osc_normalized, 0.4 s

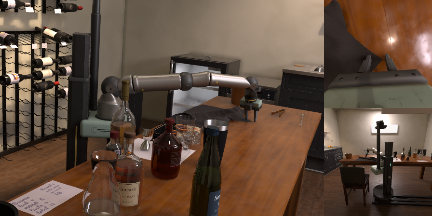R 827 54 777, 22 27 -94, 78 -63 0, 41. Base. Camera 69 -2072 1331, 11 97 -24, 99 -10 8

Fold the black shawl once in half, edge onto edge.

[-0.020, -0.010, -0.020, 0.000, 0.000, 0.000, 0.26, 0.000, 0.000, 0.000]
